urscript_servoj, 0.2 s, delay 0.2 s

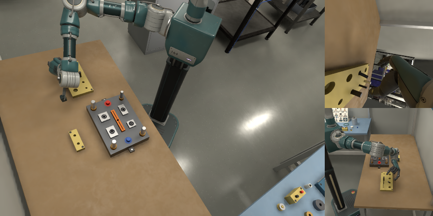R joints 102 65 -135 97 68 -115 93, 332 -491 90, -79 -15 -60, 17 -99 2, 76, tips 15 3 125, 23 94 126, 6 95 126, -10 40 66, -21 39 60. Torso joints 735. Base. Camera 934 80 980, -58 -4 -81, -37 91 21
servoj([1.7870, 1.1430, -2.3489, 1.6934, 1.1812, -2.0030, 1.6256])
rq_move(52)
set_thumb([0.015, 0.003, 0.125])
set_index([0.023, 0.094, 0.126])
set_middle([0.006, 0.095, 0.126])
set_ring([-0.010, 0.040, 0.066])
set_little([-0.021, 0.039, 0.060])
set_torso([0.735])
set_base([0.000, 0.000, 0.0000])

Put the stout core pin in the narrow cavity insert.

servoj([1.8853, 1.3922, -2.2526, 1.9265, 1.0257, -1.9589, 1.7028])
rq_move(136)
set_thumb([0.015, 0.019, 0.125])
set_index([0.023, 0.076, 0.126])
set_middle([0.006, 0.076, 0.126])
set_little([-0.021, 0.039, 0.059])
set_torso([0.730])
set_base([0.000, 0.000, 0.0003])
